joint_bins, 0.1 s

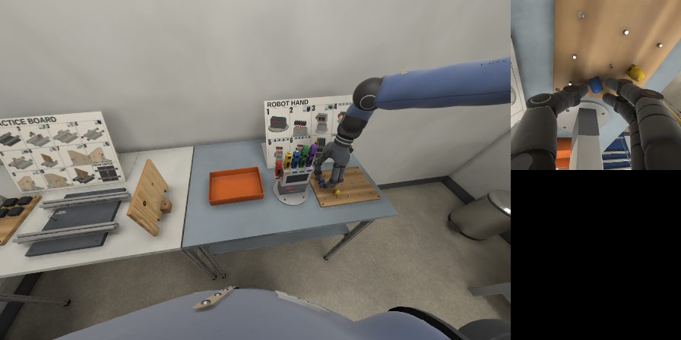R joints 113 47 -125 119 -63 21 -47, 603 -237 37, -23 17 -96, -88 -46 13, 25, tips 0 -24 177, 15 23 178, -15 23 178. Torso joints 581. Base. Camera 134 1 613, 65 7 -75, 9 -100 0

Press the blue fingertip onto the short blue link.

128 128 128 128 128 128 128 27 128 130 128 128 126 128 128 126 128 128 128 128 128
